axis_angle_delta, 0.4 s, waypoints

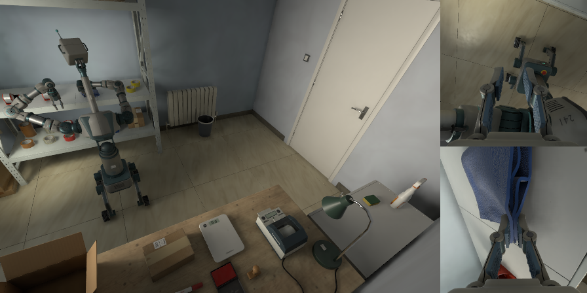R 661 50 936, 69 -3 -73, -73 4 -69, 9. L 330 259 988, 9 2 -100, 20 -98 0, 30. Base. Camera -1660 -59 1941, 64 -45 -63, -51 -86 9

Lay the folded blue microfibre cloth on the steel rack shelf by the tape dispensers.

right position: -1.7 0.1 -1.8; rotation: 0.07 1.00 -0.02 5.0; gripper: 0.0
left position: 0.0 0.0 0.0; rotation: 0.78 -0.62 0.03 0.1
base: 0.0 0.0 0.0
